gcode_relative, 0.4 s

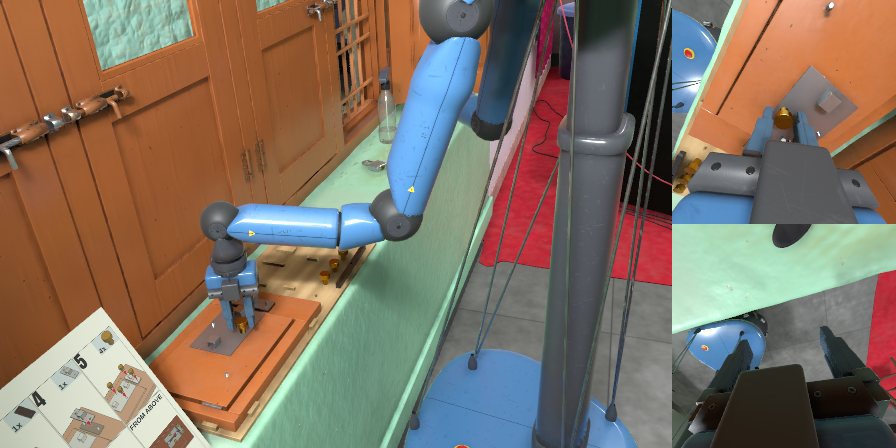R 379 -481 133, 0 0 -100, 0 -100 0, 94. L 454 422 71, 0 0 -100, 85 53 0, 31. Base. Camera -230 1166 791, 45 -76 -47, -88 -47 -9

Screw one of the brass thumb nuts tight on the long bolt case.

T2 G91 G1 X0.1 Y0.0 Z-0.3 A0.0 B0.1 C6.9 S0.0
